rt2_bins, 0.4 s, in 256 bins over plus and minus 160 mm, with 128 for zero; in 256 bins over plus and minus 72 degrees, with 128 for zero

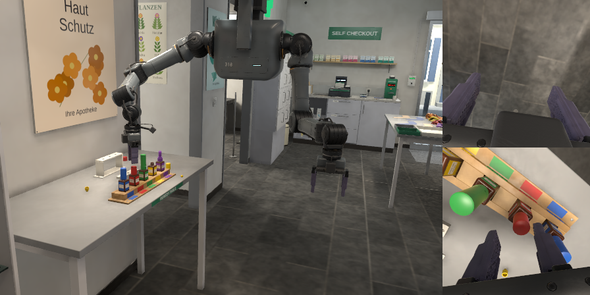R 393 -411 1030, 1 0 -100, 74 68 0, 46. L 465 420 1026, 0 0 -100, 0 -100 0, 94. Base. Camera 1745 386 1473, -93 -27 -24, -29 96 3

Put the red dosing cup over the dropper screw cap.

0 77 90 152 128 129 182 131 128 128 128 128 128 128 0 128 128 128
